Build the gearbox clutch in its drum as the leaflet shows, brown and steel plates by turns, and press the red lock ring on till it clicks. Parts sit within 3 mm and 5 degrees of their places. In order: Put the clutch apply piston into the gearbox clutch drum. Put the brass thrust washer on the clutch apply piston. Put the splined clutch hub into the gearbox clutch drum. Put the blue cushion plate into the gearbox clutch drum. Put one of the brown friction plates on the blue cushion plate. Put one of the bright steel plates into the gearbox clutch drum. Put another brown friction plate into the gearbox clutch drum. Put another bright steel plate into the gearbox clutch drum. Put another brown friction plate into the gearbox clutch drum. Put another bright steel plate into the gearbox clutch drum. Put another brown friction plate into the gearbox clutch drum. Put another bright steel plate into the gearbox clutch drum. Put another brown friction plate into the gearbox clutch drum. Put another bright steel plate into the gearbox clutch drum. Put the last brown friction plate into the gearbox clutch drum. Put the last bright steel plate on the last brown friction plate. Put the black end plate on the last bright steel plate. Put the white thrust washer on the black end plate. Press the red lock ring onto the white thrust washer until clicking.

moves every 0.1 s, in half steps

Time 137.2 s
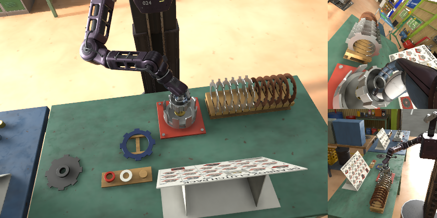C554 R504694399501600497592498461030t514518604i520561605m506562605r491536547l482535542e420657432

R501550503
R501550503
R503544503
R503530503t501530489m499484493
R501516503
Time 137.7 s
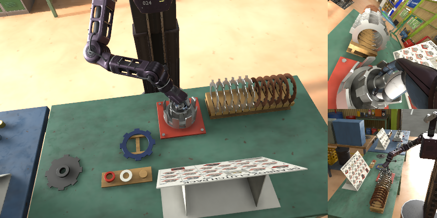C554 R504706399501600497592498461030t514518604i520561605m505562605r491536547l482535542e421661435

hold
hold
hold
R501498503t500516496i499492498m500492497
R501496503t501500500i500499500m500499500
Rt500498500i500502500m500502500
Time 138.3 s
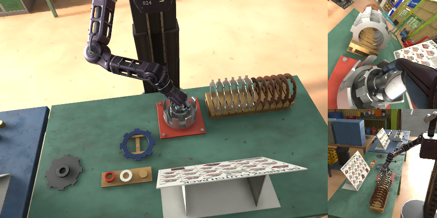C554 R504707399501600497592498461033t514516604i520562605m505562605r491536547l482535542e421662436

Rt500496500i500504500m500504500
Rt499494500i500506500m500505500r500500501l500499501
Rt499495500m500505500r500497503l500498504
Rt499498500i500501500m501500500r500498505l500499503
Rt499501500i500498500r500499503l501499505
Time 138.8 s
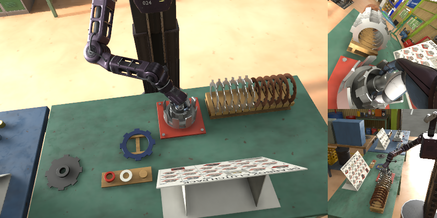C554 R504707399501600497592498461043t513511604i520567605m505567605r492534551l481534546e421661436

Ri500498500r500500502
R503500503r500500502l500500502
Rt500501500l500500501
Rr500500502l500500501
R501500503r500500502l501499502
Rl500500501
Rr500500502l500500501
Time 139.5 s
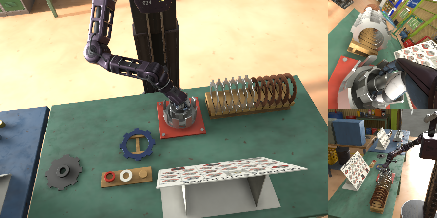C554 R504707400501600497592498461040t513513604i520566605m506566605r492534554l482533550e421662436

R502486501
R502464501
R500438500499498502500
R497422501499494504500
R491428497497486503500t500504500i500498500m500499500
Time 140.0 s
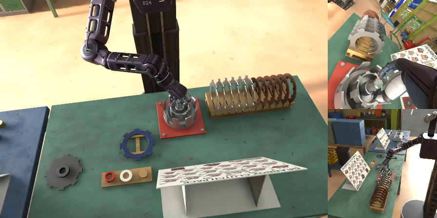C554 R503695399500600496593498463040t513513604i520566605m506566605r492534556l482533550e420658433

R481458494496474505500t501514498i499493500m499494499r500500498l501500498
R472486490495464509500t500506499i500497500m500497500r500500499l501500500
R470500490494458511500t501516496i499491498m500491498r500500498l500500498
R468502489494458511500t500494501i500502500m500501501r500500501l500500501
R470506490495458509500
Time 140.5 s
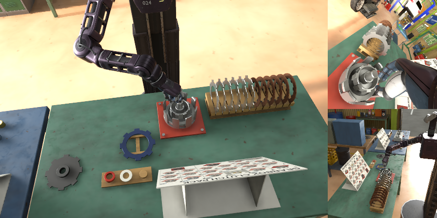C554 R496692396495599491600505494024t513523603i519560605m505560605r492534554l482533549e416650429

R470508490495458509500t499490502
R468508489492458510500
R468508489492458510500
R468508489492458510500
R470510490494458511500
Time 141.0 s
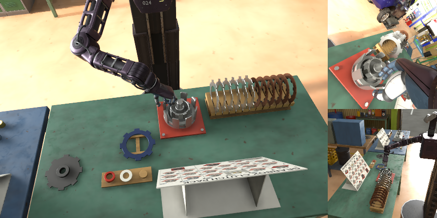C554 R487694393492598483595513529034t512516604i520563605m505563605r492534555l482533550e415647428

R470510490494458511500
R470512490495460509500e501480490
R468514489493460508500e499468485
R468514489492458510500e499462483
R467516491492458510500e503470486
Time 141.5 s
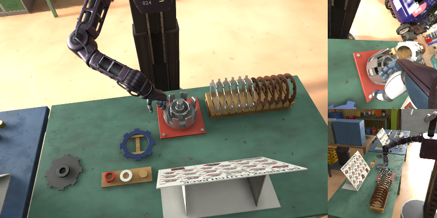C554 R479698390492596474578522559034t512516604i520563605m505563605r492534555l482533550e415641425

R467516491494458511500e506472487
R468518489494460511500e509470486
R468520489494458511500e510474489
R468522489493458508500e510478489
R467524491493458508500e510484491
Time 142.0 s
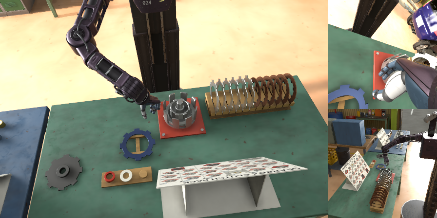C554 R471703387495594467550531581034t512516604i520563605m505563605r492534555l482533550e417635422

R466522488492458510500e511488491
R468522489494460511500e510488495
R468522489494460511500e510494497
R467524491492458510500e511492493
R468522489492458510500e508488496
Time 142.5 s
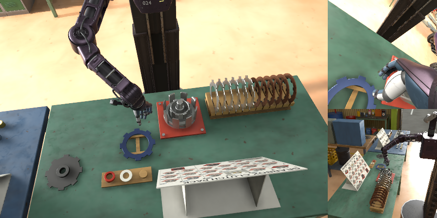C554 R462709383500592461517539591034t512516604i520563605m505563605r492534555l482533550e419632421

R466522488492458510500e508492496
R468522489494460511500
R473528491495466509500
R482536496496478505500
R492532499497488503500
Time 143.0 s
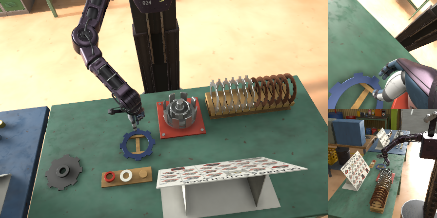C554 R456716381506591458489542590034t512516604i520563605m505563605r492534555l482533550e421634421

R497516501
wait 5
R502498501
hold
hold
hold
R503510503
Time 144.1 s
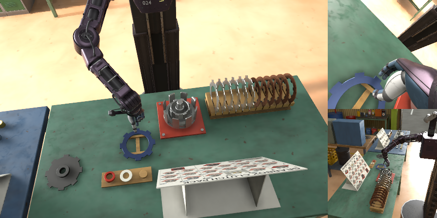C554 R456717380506590458488543590034t512516604i520563605m505563605r492534555l482533550e422635421

R503524503
R503532503
R502532501
R501526503
R501518503
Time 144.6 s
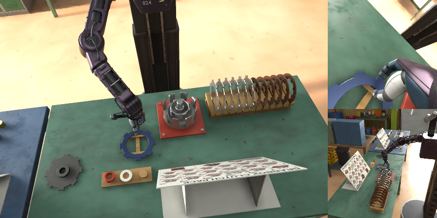C554 R456724380506590458488543590034t512516604i520563605m505563605r492534555l482533550e425640422

R501508503500500500500
hold
R502502501
Rt500506500i501497501m500495500
hold
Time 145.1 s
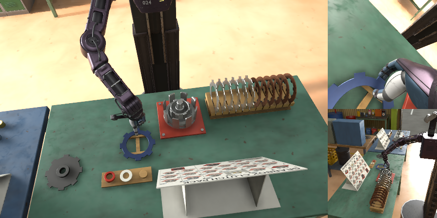C554 R456725381506591458488543590028t512519604i520560605m505560605r492534555l482533550e425640422

Ri500496500m500495500
Rt500504500i500495500m500495500
Rt500504500i500495500m500495500
Rt500504500i500496500m500495500
Rt500499500i500499500m500499500
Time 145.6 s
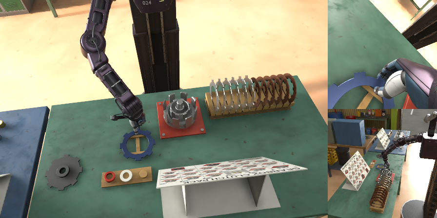C554 R456725381506590458488543590018t513523605i520555606m505554606r492534555l482533550e426641422

R501498503494500500500t500505499i499497499m500498499
R501496504486500497500t501511497i499495499m500496498r500500498l500500498
R500496506476500496500t501515496i499493498m500494497
R499494508468500495500t501512496i499493498m500494497r500500497l501500498e456474500
R501492511463500496500t501510497i499491497m500492497l501500498e457474502
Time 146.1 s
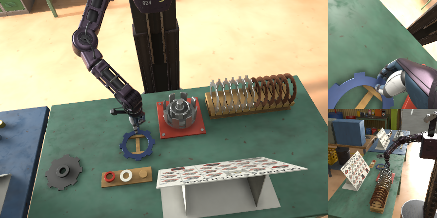C554 R456725381507581442489558580010t513530603i520552605m505552604r492534553l482533548e419638423

R501492511461500495500r500500498
R502490511462500494500r500500498l500500498
R501490511464500494500r500500498l500500498
R501490509472500497500m499495498r500500498
R501492509480500497500r500500498l500500498
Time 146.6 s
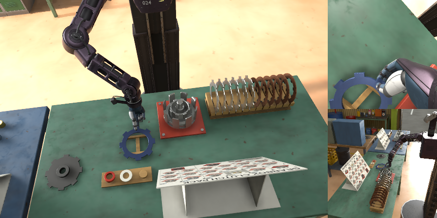C554 R456722382510561422492579561003t513533602i519548604m505548604r492533550l482533545e410635424

Rt500506498i500496499r500501498
R503496503496500499500l500501498
Rr500501499
Rt500506498i499496499r500501499
Rm500495498l500501499
R499498502496500501500t501513495i498492498m500492497l500501500
R499494504490500499500t502517492i498490496m500490495r499501499
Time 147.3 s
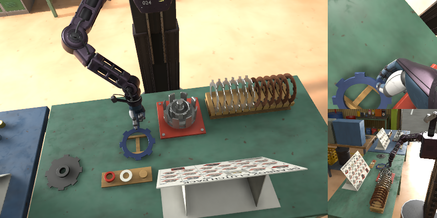C554 R456722382511558419493581558002t513533602i519548604m505548604r492535548l482535543e409636425

R501490504480500497500t502518492i498489496m500490495
R502488507470500496500t502518492m499489495
R502484507461500495500
R500478506460500495500t502519491i499489495
R503474505460500495500t502520491
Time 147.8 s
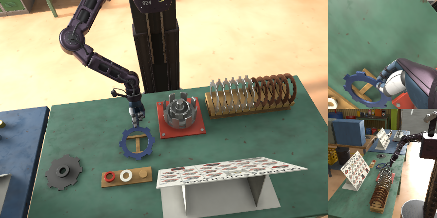C554 R456718382512536407495593536000t512533603i519546604m504546604r491536547l482535543e404640429

R503472505458500494500
R506464506462498494500i498491497
R507448511468494495500e480498510
R518436521475486494500t503523489i498492497m500492496e477486507
R535428533479476493500
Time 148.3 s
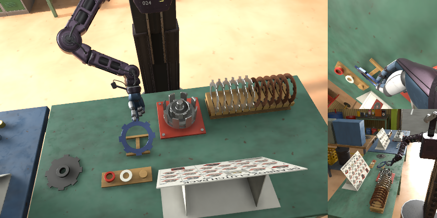C554 R457707384517508402500600509001t512531604i519544604m504545603r491536547l482535543e399642433

R547430541482468492500
R552440545482464492500
R554450546482464490500
R552460545482464490500
R552468545482464490500
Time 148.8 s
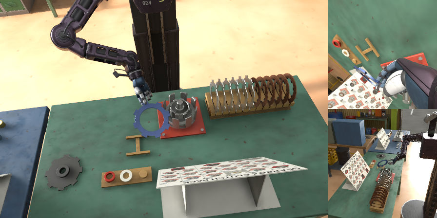C554 R470693395544493411507600496001t513531604i519544604m505546603r491536547l482535543e395640435

R552476545482464492500
R554482546482464492500
R554486546482462490500
R553492543482464490500
R548498539484466490500e510516501
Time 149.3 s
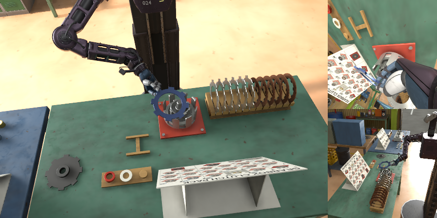C554 R484688406568478430517597486001t513531604i519544604m505546603r491536547l482535543e395643436

R540512532485472493500
R527530520491482495500t502525488i498493497m500492497
R515542511495492496500
R507540504
R501528503
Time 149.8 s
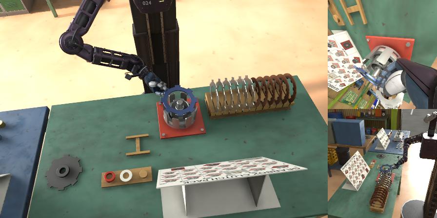C554 R490695411576471442523596482001t512531604i519544604m506546604r491536547l482535543e398649438

R501514503
hold
hold
hold
R502500501499498497500
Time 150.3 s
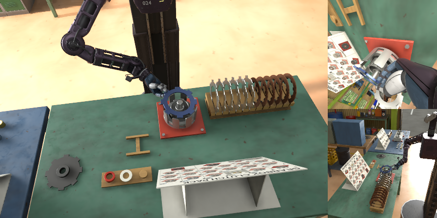C554 R490697411576471442523596482001t512531604i519544604m506546604r491536547l482535543e399650438

R502504501497496495500
R503510499496492494500
R501514498496490492500
R501518498498492493500
R502520501499494496500
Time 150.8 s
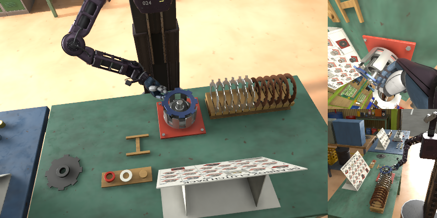C554 R489700410578467446528594483001t512531604i519544604m506546604r491536547l482535543e398652440

R504522501
R504526501
R502528501499500502500i499494497m498490495
R502526501501500503500
R501524503503500503500
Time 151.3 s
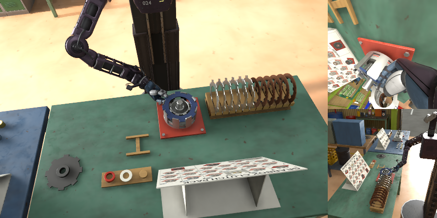C554 R490707410579468447528595484001t512532604i519545604m504546604r491536547l482535543e400656441

R501522503503500505500m500491496
R503516503508500513500e507488485
R501508503514500522500
R501500503517500525500
R501498503516498527500
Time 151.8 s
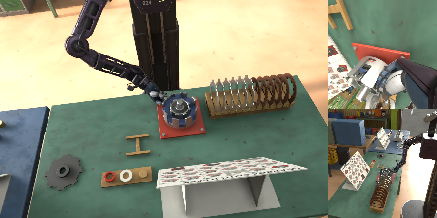C554 R490711410582483445515599492001t512533604i519546604m504547605r491536547l482535543e402652437

R501498503518498527500
R501498503518500527500
R501500503518500527500t502521489i499491497m500490495e531446458
R503500503518500527500e531452464
R501500503515500524500e526462473
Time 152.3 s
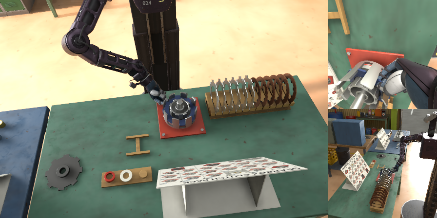C554 R490712410583511445492599508000t512535603i520547605m504547605r491536547l482535543e408640427

R501498503511500516500
R501498503506498508500
hold
Re497500501
hold
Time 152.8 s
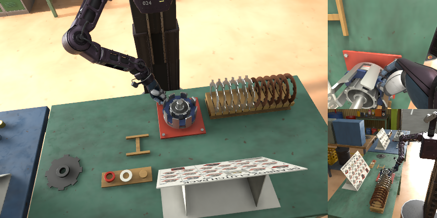C554 R490712410582520446484598513000t512535603i520547605m504547605r491536547l482535543e411636424

Rt501519491i498489496m500489494
hold
R501500504501500503500t501510496i499494498m501494497
Rt501500500i500501500m501500500e494506504
Rt500499500i500502500m500502500
Ri500502500
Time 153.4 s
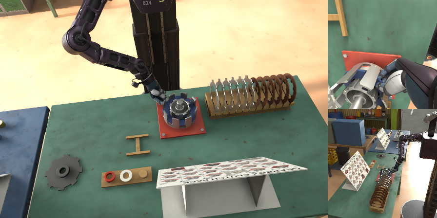C554 R489713410582521446483598513003t513533603i520549605m504549606r491536547l482535543e410637425

R496498505
R493498508
R487498514e474510514
R478498520
R473490523501502503500i499498499e465502518
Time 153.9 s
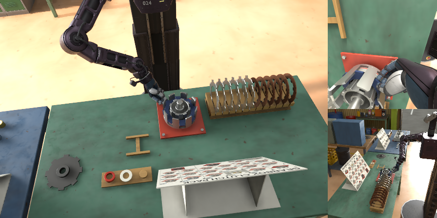C554 R487712413582521447483598513004t512533603i520550605m503550605r491536547l482535543e406638427

R477476519505500510500t500499500r500499501l500499501e475478504
R485458514513500519500t500497501i499500500m501500500r500498503l500500502e489454490
R488444511517500525500t501496501i500501500m501501500r500499505l500499503e505432479
R493444508519500525500m501501500e507432479
R496454507514498522500i501501500m501501500r500500502l501498504e512444483
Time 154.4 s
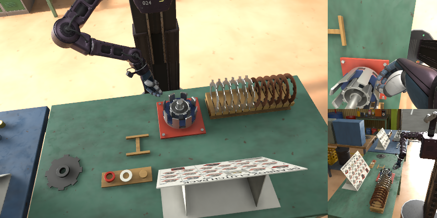C554 R482703416577538449470592523007t513530604i519549605m504550605r491534551l481534546e404627425

R498470506509498516500r500500502e510462489
hold
Rr500500502l500500502
Rr500500502
hold
R504496501
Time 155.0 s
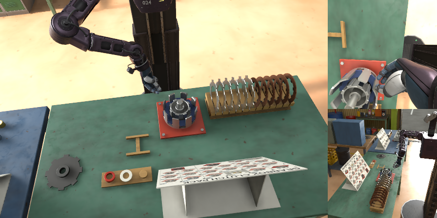C554 R481700417575545452463589526008t513529604i520550605m505550605r491534555l482533550e405622424

R504480501
R501458503
R502428501
R501410503
R504414501
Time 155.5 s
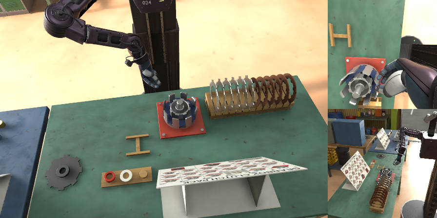C554 R481687417575545451463589526008t513529604i520550605m505550605r491534555l482533550e404612424

R501438503
R502466501
R502486501
hold
hold
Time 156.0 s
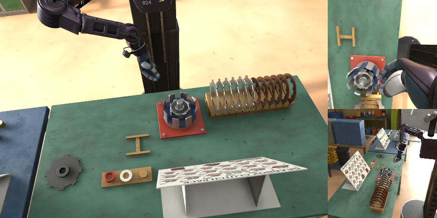C554 R481679417575545452463589526008t513529604i520550605m505550605r491534555l482533550e403605424

hold
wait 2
B499505498
B498513495
B497522491
B496531487
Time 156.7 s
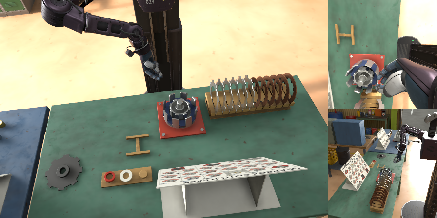C554 R485679418574545450464589527008t513529604i520550605m505550605r491534555l482533550e407605427

B495540483
B494547481
B493554478
B493559476
B493564474
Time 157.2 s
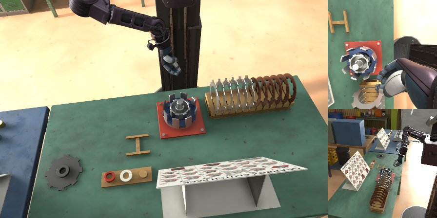C554 R505679424570545444466589530008t513529604i520550605m505550605r491534555l482533550e426605438

B492567472
B492569471
B492569471
B492569471
B492567473
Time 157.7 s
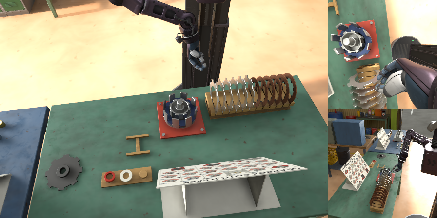C554 R532679430563545437469589533008t513529604i520550605m505550605r491534555l482533550e454605452

B492564474
B493559476
B494553478
B494547480
B495539484
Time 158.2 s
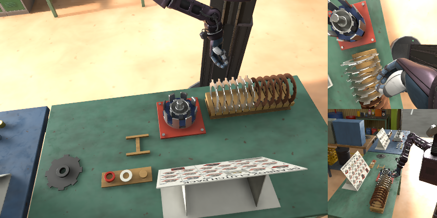C554 R553679432558545432472589536008t513529604i520550605m505550605r491534555l482533550e478605461

B496531487
B497521491
B498512495
hold
hold
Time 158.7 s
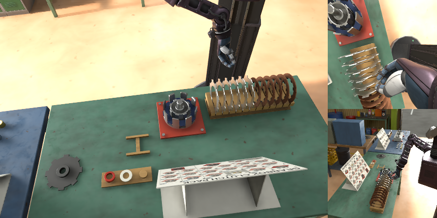C554 R559679432556545431473589536008t513529604i520550605m505550605r491534555l482533550e487605464

hold
hold
hold
R513498500503506499500t500498500i500501500m500501500
R520498498508514496500
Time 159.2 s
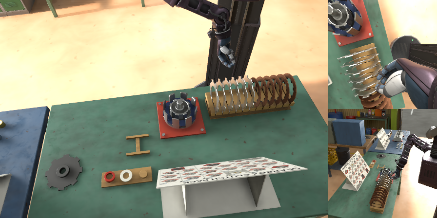C554 R560679432555546430475589538009t513529604i520550605m505551605r491534555l482533550e487605463

R532498498514524496500
R543498498517532493500
R550498496519534494500
R548498495520536492500
R547498497520536492500
